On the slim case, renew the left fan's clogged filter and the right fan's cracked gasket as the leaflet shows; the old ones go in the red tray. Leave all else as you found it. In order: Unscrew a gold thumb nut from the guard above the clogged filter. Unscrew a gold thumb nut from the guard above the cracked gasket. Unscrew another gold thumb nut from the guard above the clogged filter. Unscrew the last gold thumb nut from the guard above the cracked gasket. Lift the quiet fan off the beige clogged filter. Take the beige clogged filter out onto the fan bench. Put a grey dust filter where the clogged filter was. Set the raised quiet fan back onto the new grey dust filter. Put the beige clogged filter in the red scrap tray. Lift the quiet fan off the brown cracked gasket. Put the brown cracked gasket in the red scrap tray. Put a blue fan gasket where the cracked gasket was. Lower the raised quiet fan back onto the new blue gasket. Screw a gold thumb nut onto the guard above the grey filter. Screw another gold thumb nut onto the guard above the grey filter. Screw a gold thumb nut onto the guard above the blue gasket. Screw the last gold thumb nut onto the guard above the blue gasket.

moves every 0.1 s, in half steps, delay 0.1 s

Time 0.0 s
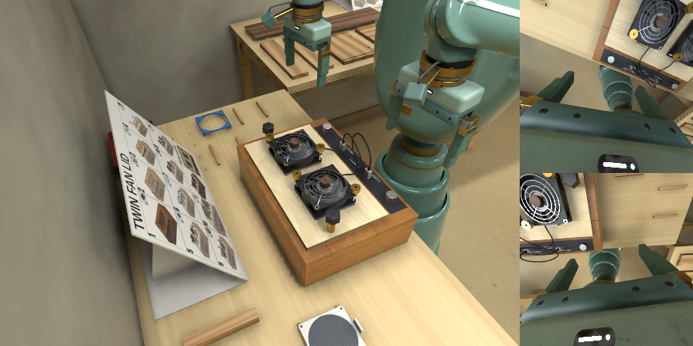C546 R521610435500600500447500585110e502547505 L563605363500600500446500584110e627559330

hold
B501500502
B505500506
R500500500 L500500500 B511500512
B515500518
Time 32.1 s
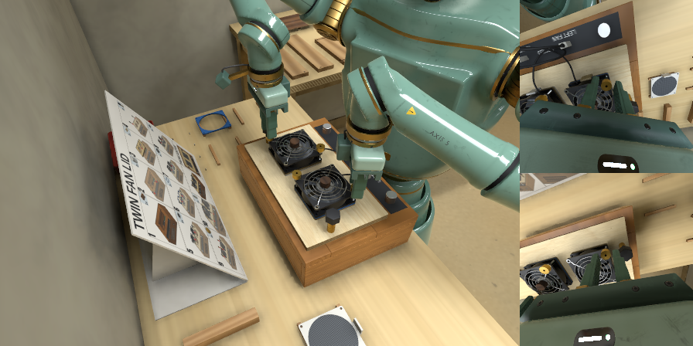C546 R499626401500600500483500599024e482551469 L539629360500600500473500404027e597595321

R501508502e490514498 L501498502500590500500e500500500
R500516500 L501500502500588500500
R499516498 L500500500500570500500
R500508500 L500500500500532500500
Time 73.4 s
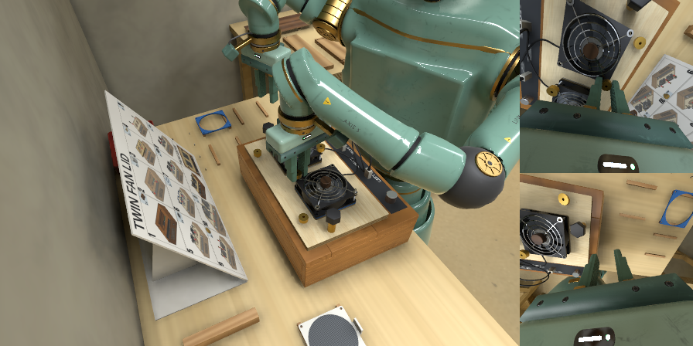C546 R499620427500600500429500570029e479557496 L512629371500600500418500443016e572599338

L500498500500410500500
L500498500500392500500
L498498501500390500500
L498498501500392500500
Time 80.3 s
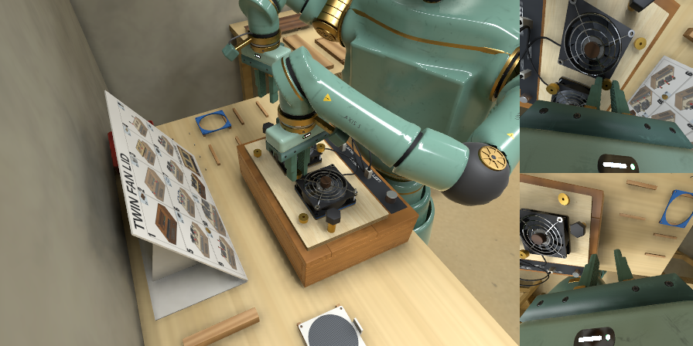C546 R499620427500600500428500570029e479557496 L512629371500600500426500432016e573595337

L501500502500390500500
L501500502500390500500
L501500502500390500500
L501500502500390500500
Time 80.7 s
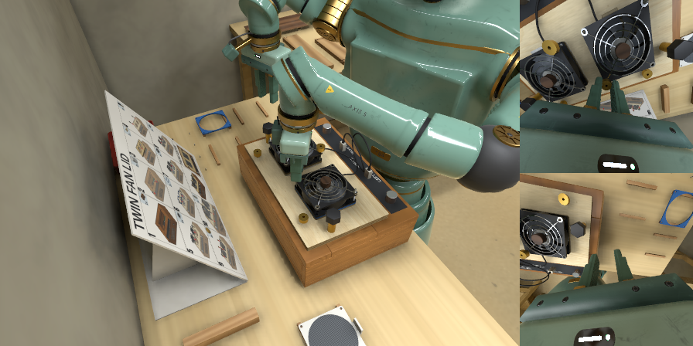C546 R499620427500600500428500570029e479557496 L512629371500600500501500400016e575585336

L500500503500390500500
L500500503500390500500
L501500502500390500500
L500500503500390500500
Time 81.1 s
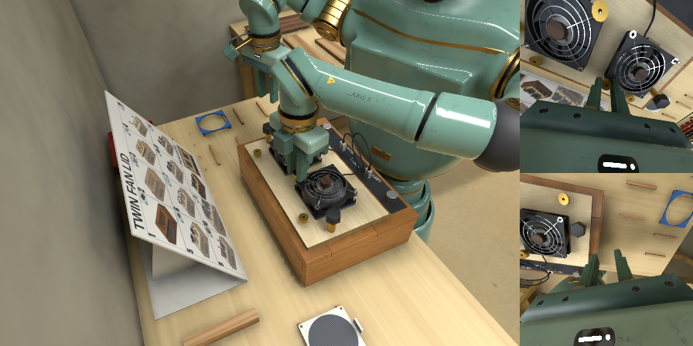C546 R499620427500600500428500570029e479557496 L512629371500600500575500434016e576575337

L500500503500390500500
L500500503500390500500
L498500501500390500500
L498500501500390500500
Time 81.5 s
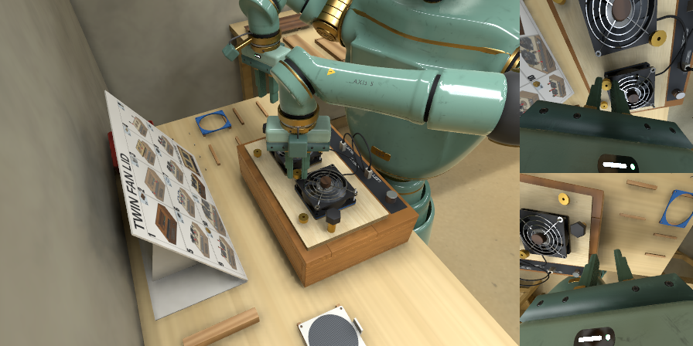C546 R499620427500600500428500570029e479557496 L512629371500600500599500513016e577566340

L498500501501390502500
L498500501500390500500
L498500501500388500500
L498500501500390500500e501482513
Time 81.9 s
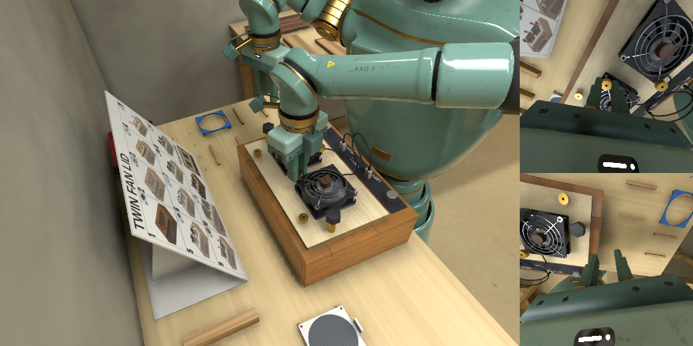C546 R499620427500600500429500570029e479557496 L512629371500600500556500583016e578558345

L498500501500392500500e500496503
L498502501500390500500e501494504
L498502501500390500500e501498502
L498502501500390500500e500504497
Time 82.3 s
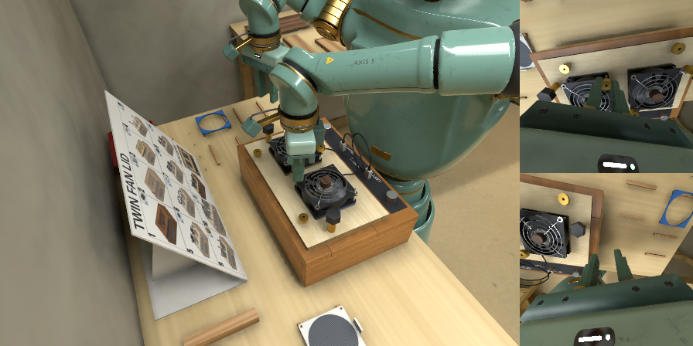C546 R499620427500600500429500570029e479557496 L512629371500600500475500597016e578557346

L500502500498390501500e502500499
L500502500498390501500e502500499
L500502500500390500500e500504497
L500502500500416500500e500504497
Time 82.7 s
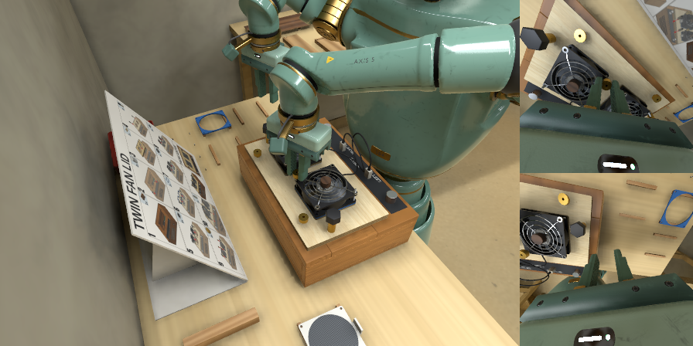C546 R499620427500600500429500570029e479557496 L512629371500600500411500545016e578557346

L500502500500462500500
L500502500500490500500
hold
hold
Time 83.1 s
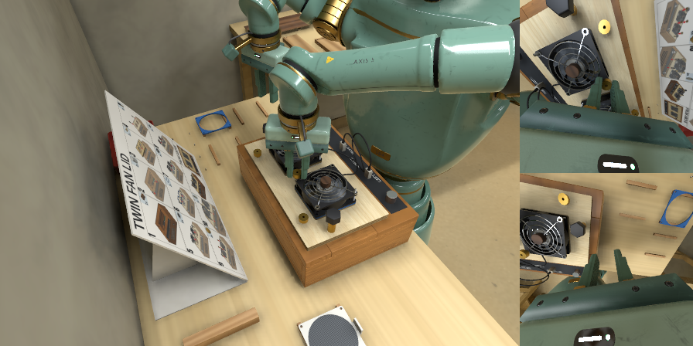C546 R499620427500600500429500570029e479557496 L512629371500600500402500518016e578557346

L502502499500502500515
L502502499500502500511
hold
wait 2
L500500500
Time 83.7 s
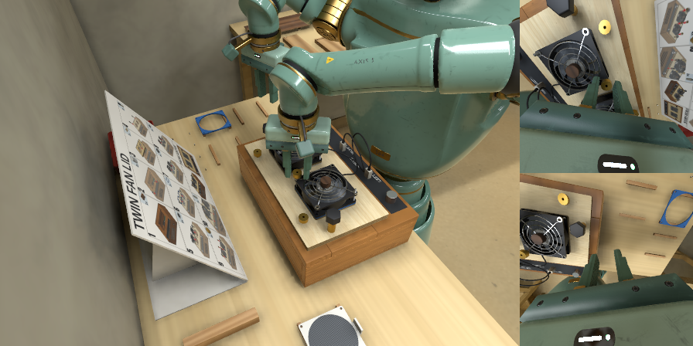C546 R499620427500600500429500570029e479557496 L512629371500600500402500518027e578557346

L500498503500526500500
L500498503500572500500
L500498500500602500500
L502498499500610500500
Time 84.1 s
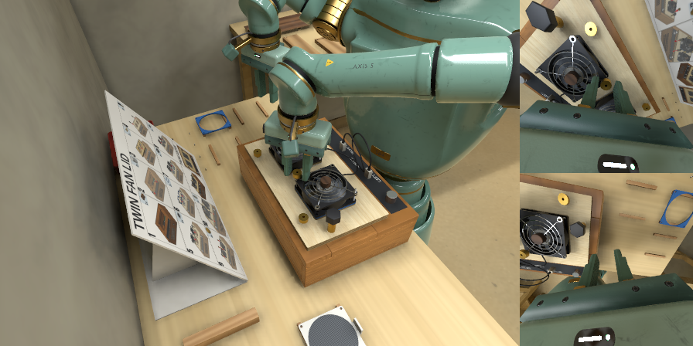C546 R499620427500600500429500570029e479557496 L512629371500600500420500560027e578562343

L503500500500610500500
L501500502500610500500
L500500500500612500500
L500500500500610500500
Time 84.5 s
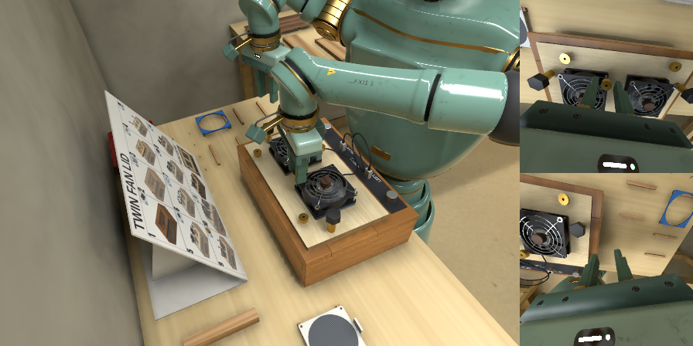C546 R499620427500600500429500570029e479557496 L512629371500600500492500600027e577572338

L503500500498610501500
L503500500498610501500
L500500500499610498500
L498500501499610498500
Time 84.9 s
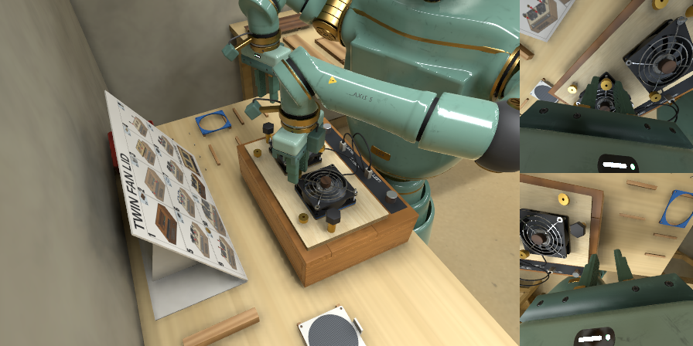C546 R499620427500600500429500570029e479557496 L512629371500600500570500572027e576581336

L500500503500610500500
L501500502500610500500e490548501
L500500500500612500500
L500500500500610500500
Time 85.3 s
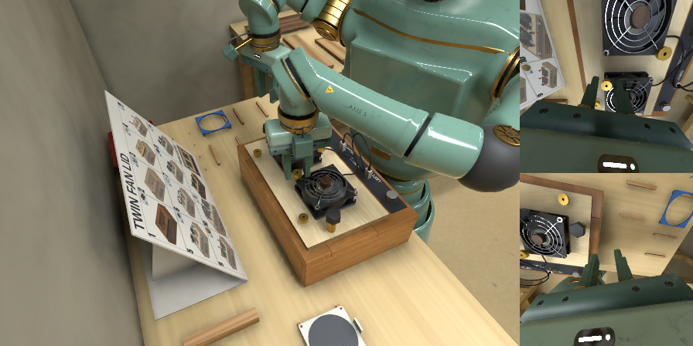C546 R499620427500600500429500570029e479557496 L512629371500600500600500495027e574591336

L501498502498608501500
L501498502498608501500e494524505
L500498500498610501500e497508503
L500498500500610500500e498500501
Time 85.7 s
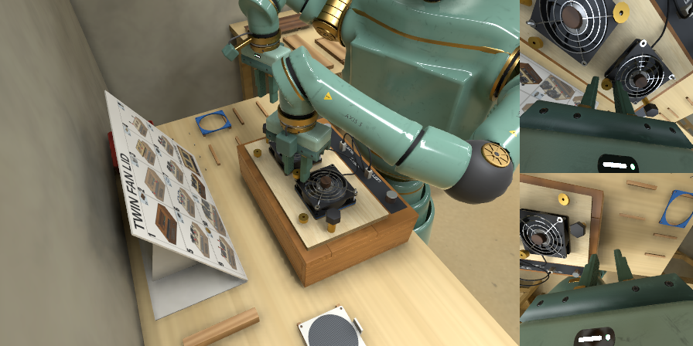C546 R499620427500600500429500570029e479557496 L512629371500600500563500422027e572596337

L500498500500610500500e498500501
L501500502500610500500e500502500
L501500502498610501500e500502500
L502500499498610501500e500500500
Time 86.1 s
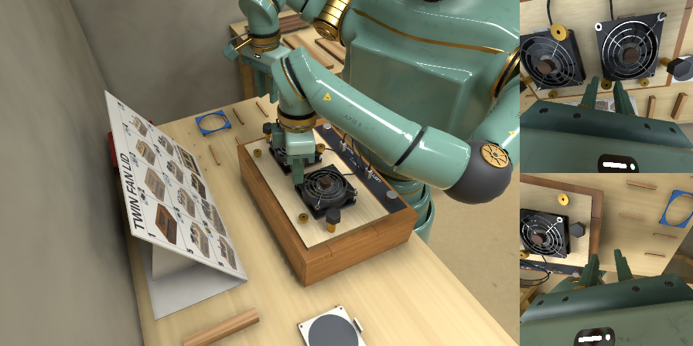C546 R499620427500600500429500570029e479557496 L512629371500600500484500401027e572596337

L502498499500610500500e500500500
L503500500500612500500
L501500502500586500500
L501500502500540500500
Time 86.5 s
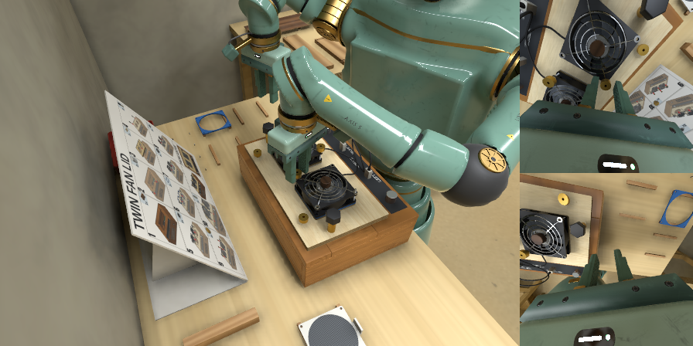C546 R499620427500600500429500570029e479557496 L512629371500600500419500441027e572599338

hold
hold
hold
L500498500500500500472
hold
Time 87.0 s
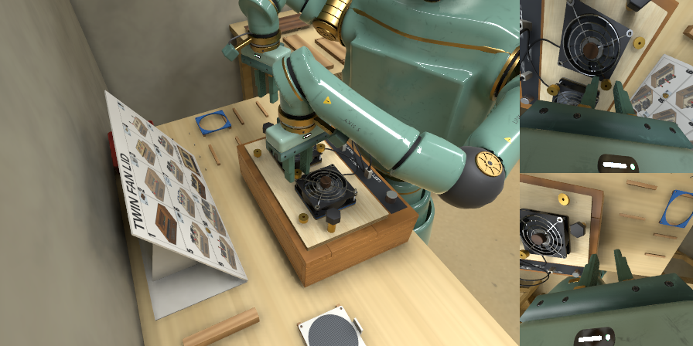C546 R499620427500600500429500570029e479557496 L512629371500600500417500444026e572599338

hold
hold
L500498500500474500500
L500498500500430500500
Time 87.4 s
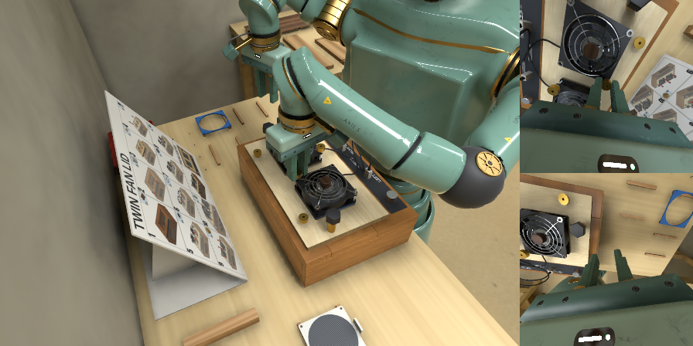C546 R499620427500600500428500570029e479557496 L512629371500600500421500438017e572599338

L500498500500400500500
L500498500500390500500
L500498500499390498500
L500498500499390498500
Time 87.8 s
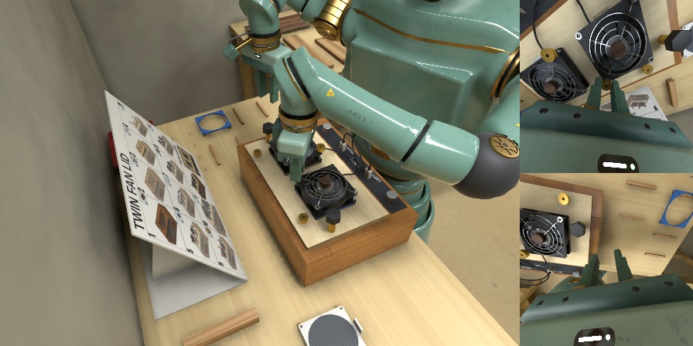C546 R499620427500600500429500570029e479557496 L512629371500600500489500401016e574589336

L500498500500390500500
L500498500500390500500
L500498500500392500500
L500498500500392500500
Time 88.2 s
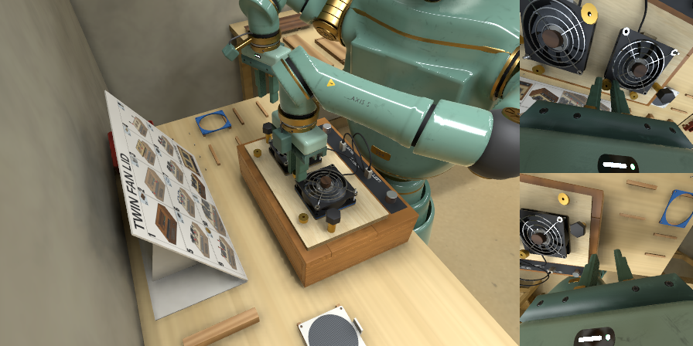C546 R499620427500600500429500570029e479557496 L512629371500600500566500425016e576580336

L500498500500390500500
L500498500500392500500
L500500500500392500500
L500500500500392500500
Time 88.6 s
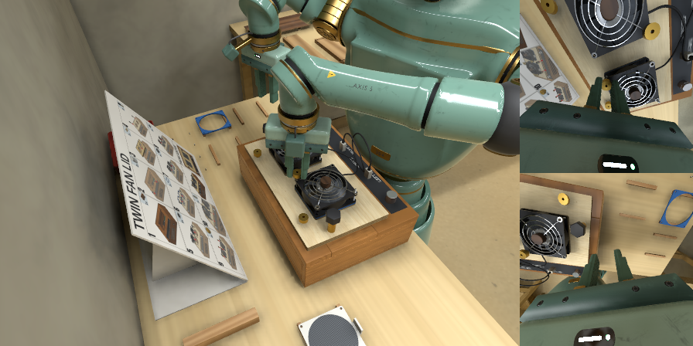C546 R499620427500600500429500570029e479557496 L512629371500600500600500499016e577571339

L500500500500392500500
L500498500500392500500
L500498500500392500500
L500498500500392500500
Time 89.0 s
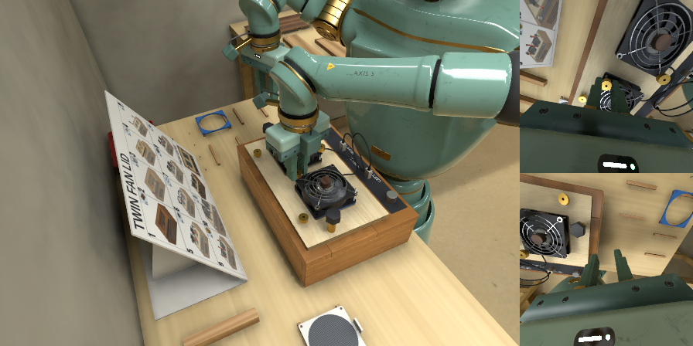C546 R499620427500600500429500570029e479557496 L512629371500600500568500573016e578562343

L500498500500390500500
L500498500500390500500e502480514
L500498500500390500500e500496503
L500498500500392500500e498496504
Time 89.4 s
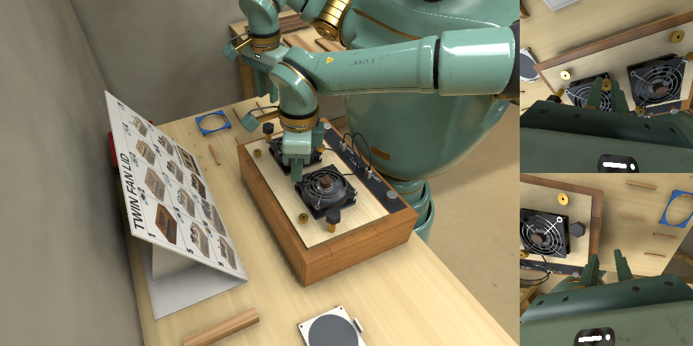C546 R499620427500600500429500570029e479557496 L512629371500600500491500600016e578557346

L500498500500392500500e498500501
L500500500500392500500e500504497
L500496500500418500500e503504495
L502490499498462501500
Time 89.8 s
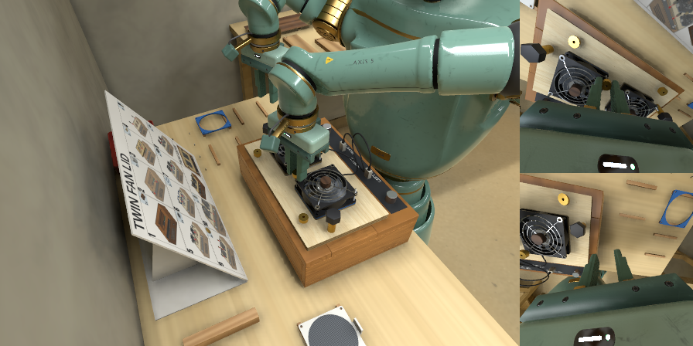C546 R499620427500600500428500570029e479557496 L512628371500600500425500567016e578558346

L502490499498490501500e503502495
hold
hold
hold
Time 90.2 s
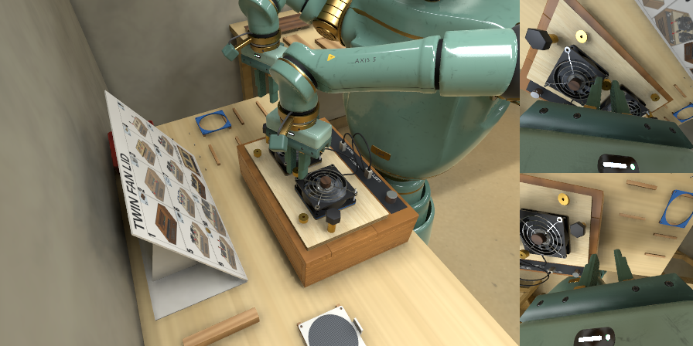C546 R499620427500600500429500570029e479557496 L512627371500600499422500563016e578558345

hold
L501486502
L499476498500504500500
L491476489500522500500
L482486479500544500500
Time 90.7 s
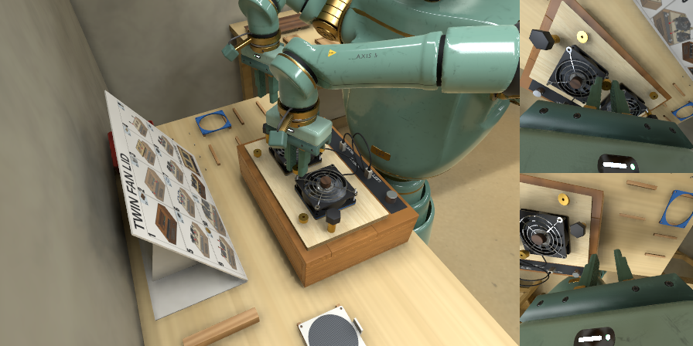C546 R499620427500600500428500570029e479556496 L512624370500600499425500566016e579557345

L478508474500560500500
L479532479500562500500
L488548489500540500500
L497556497
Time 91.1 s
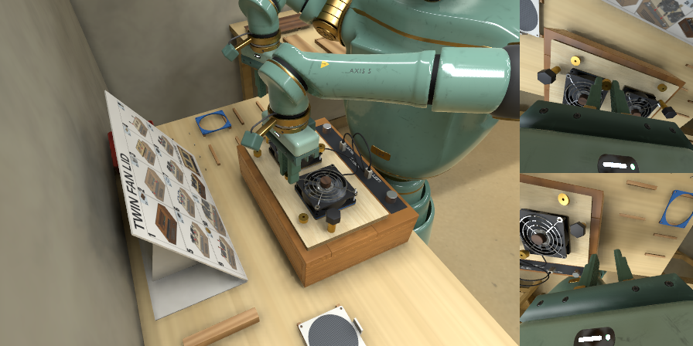C546 R499620427500600500429500570029e479557496 L507628365500600500458500591016e575567342

L502546499
L500532500
L501520502
L501512502
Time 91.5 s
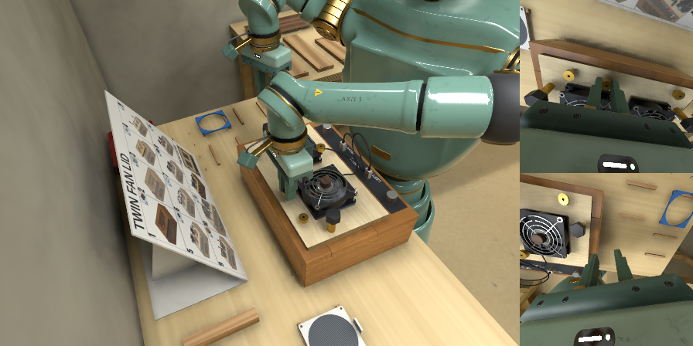C546 R499620427500600500429500570029e479556496 L507637365500600500460500592016e574571341

hold
hold
hold
L501498502500500500515
L501498502500500500513
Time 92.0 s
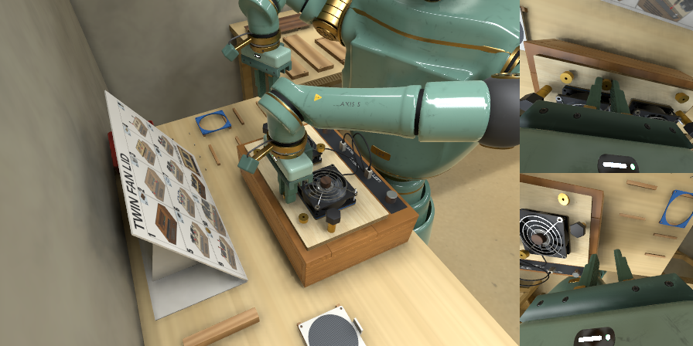C546 R499620427500600500429500570029e479556496 L507638365500600500460500592016e574572341

hold
hold
R508500491 L502490499
R520504474 L504474499
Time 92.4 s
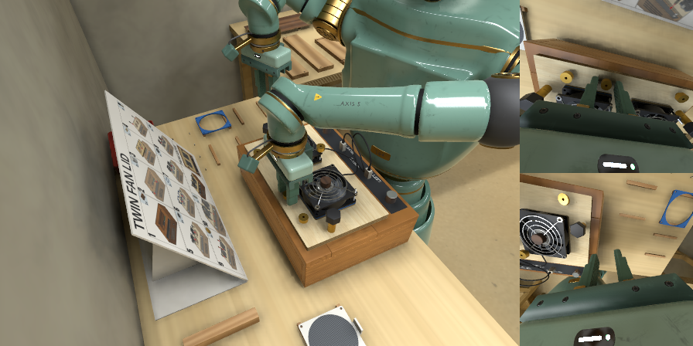C546 R499620427501600500429500570029e479556495 L507638365500600500460500592029e575571341

R536506453 L503454500
R550504432 L498436501
R558504417 L509436486500502500519
R566508408 L532448458
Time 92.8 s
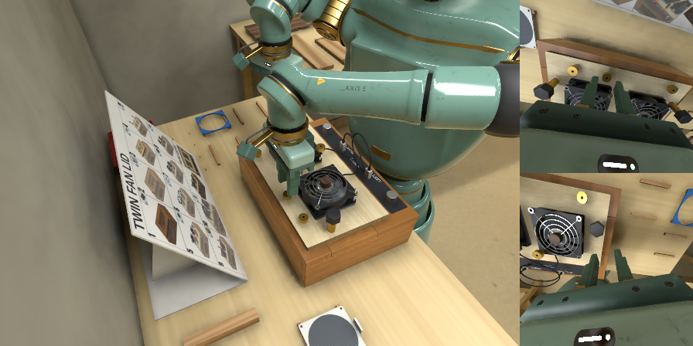C546 R507621415500600501429500570029e481551477 L507627365500600500460500592030e577565342

R569508405 L557466431500500500522
R567502409 L575484418
R556500427 L584496413500500500518
R540502449 L585500415
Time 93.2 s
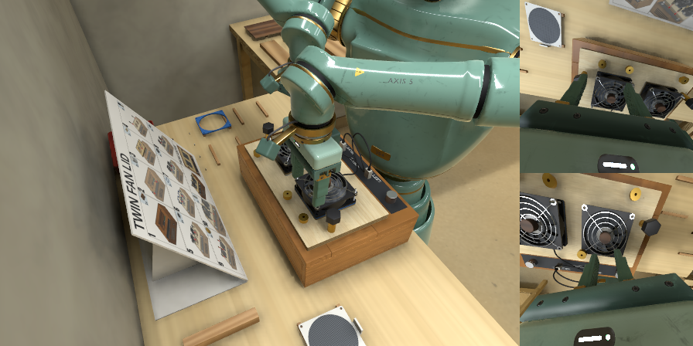C546 R521622395500600501428499570029e489548455 L520621349499600500460500592081e594564330

R526504472497500500500 L580500419500500497516
L576500426
R502498499 L565500438499500498507
L550498451
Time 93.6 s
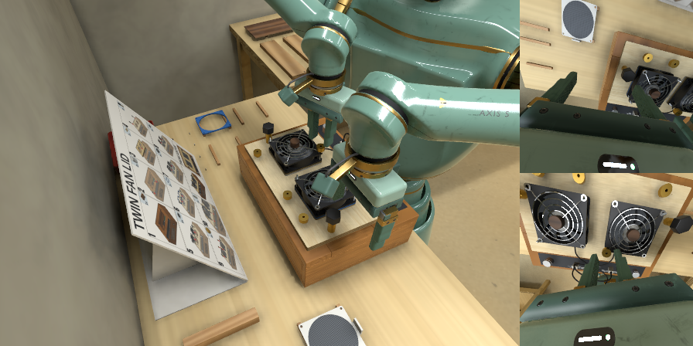C546 R526623390500600500429500570029e491548451 L537621332499600500460500592107e611566322

L529498469
L512500487
hold
hold
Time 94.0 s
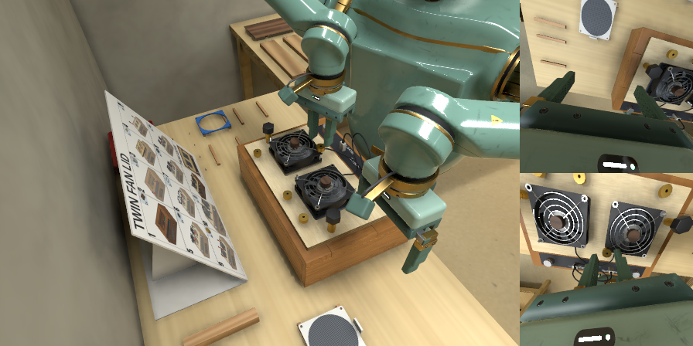C546 R526623390500600500428500570029e491548451 L543621326500600500461500592107e615567321

hold
hold
R503512503
R507526505
R505532503
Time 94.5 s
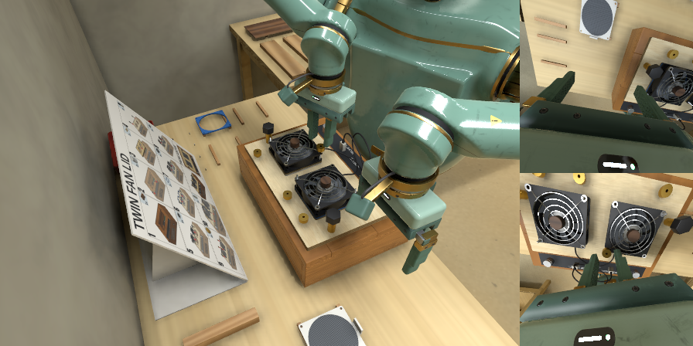C546 R526625390500600500428500570029e491549450 L543621326500600499460501592107e615567321

R501528502
R501516502
R500504500500500500472
hold
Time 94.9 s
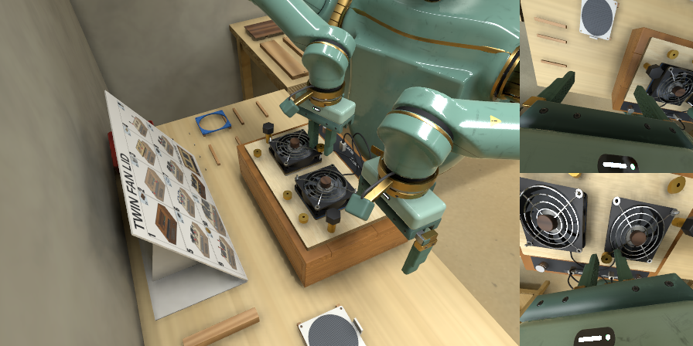C546 R526630390500600500428500570023e490551449 L543621326500600499460501592107e615567321

hold
hold
R502498499500492500500
R503500500500454500500
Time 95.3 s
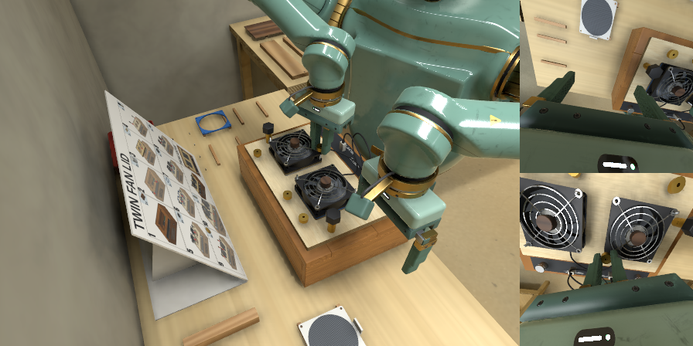C546 R526630390500600500427500568017e490551448 L543621326500600499460501592107e615567321

R503500500500416500500
R503500500500398500500
R501500502500392500500
R501500502500390500500
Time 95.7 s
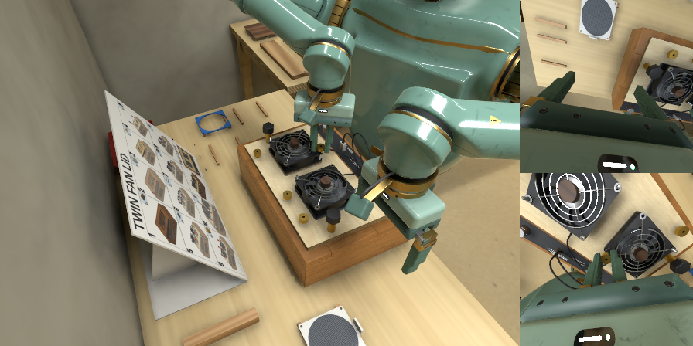C546 R526630390500600500400500504017e484560448 L543621326500600499460500592107e615567321

R503500503500392500500
R503502503500394500500
R503502503500394500500
R503502503500392500500 L501498502
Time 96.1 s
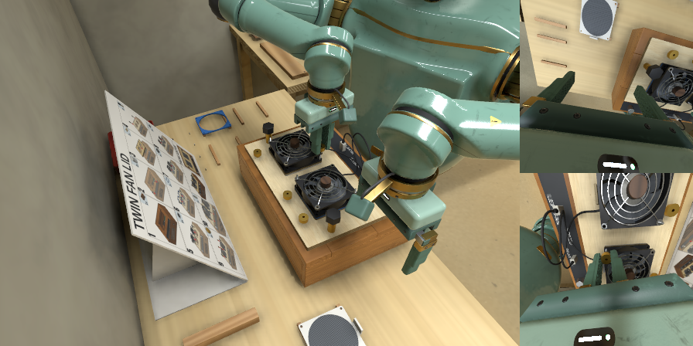C546 R526630390499600500429500430017e480571446 L543621326500600499460500592107e615567321

R504502502500392500500
R504502502500392500500
R504502502500394500500e492556488
R503502503500392500500 Le500494503
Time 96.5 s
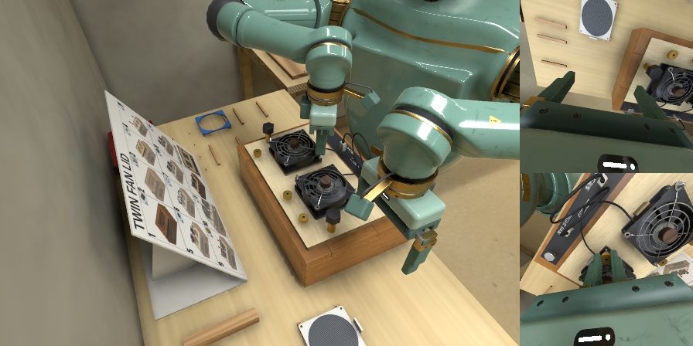C546 R526630390499600500502500400017e478581444 L543621326500600499460500592107e615567321

R503502503500392500500
R503502503500394500500
R503502503500394500500
R503502503500392500500e505550488
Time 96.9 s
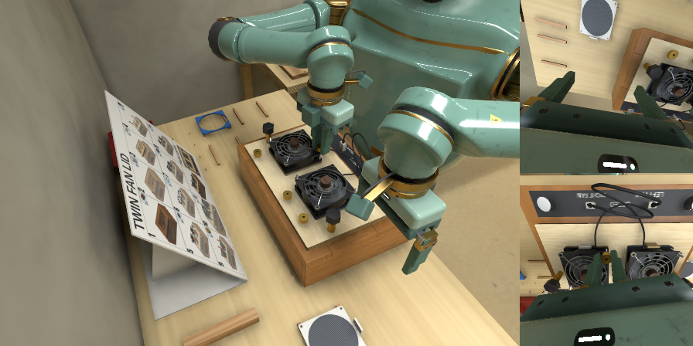C546 R526630390500600499574500433017e478591442 L543621326500600499460500592107e615566322

R503502503500394500500e505538490
R503502503500394500500e502516499
R503502503500392500500e502504499
R503502503500392500500e500502500
